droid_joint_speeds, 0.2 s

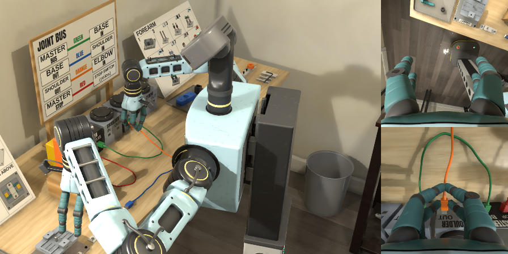R joints 48 76 -55 106 80 -87 -46, 430 -379 82, -1 1 -100, 29 96 0, 0, tips 19 -5 131, 19 5 132, -19 12 130, -19 -13 130. L joints 114 88 -79 130 -65 116 -43, 303 329 312, 0 0 -100, 0 -100 0, 112, tips 19 66 131, 19 -66 131, -19 -66 131, -19 66 131. Torso joints 682. Base. Camera -185 1251 1221, 20 -81 -55, -97 -25 2

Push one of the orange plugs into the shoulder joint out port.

[-0.11, -0.12, -0.07, -0.17, -0.13, 0.17, -0.05, 1.00, 0.000, 0.000, 0.000, 0.000, 0.000, 0.000, 0.000, 0.000, 0.000, 0.000, 0.000, 0.000, 0.00, 0.00, 0.00, 0.00, 0.00, 0.00, 0.00, 0.00, 0.000, 0.000, 0.000, 0.000, 0.000, 0.000, 0.000, 0.000, 0.000, 0.000, 0.000, 0.000, 0.000, 0.000, 0.000, 0.00]
